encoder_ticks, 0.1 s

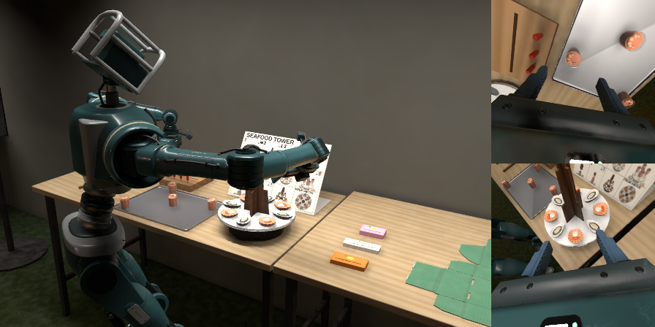R joints 95 55 -99 81 -38 67 104, 521 -200 1030, 0 76 -65, 100 0 0, 75. L joints 56 93 -69 112 85 -79 -26, 334 466 901, -2 3 -100, -73 -69 -1, 83. Torso joints 398. Base. Camera -198 -1380 1543, 41 85 -32, 90 -44 0
3127,2675,923,2975,1610,2815,3234,75,2688,3106,1257,3324,3016,1152,1748,83,398,0,0,2048

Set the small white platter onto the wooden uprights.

3128,2675,922,2975,1610,2815,3234,75,2675,3122,1258,3229,3035,1172,1609,83,398,0,0,2048
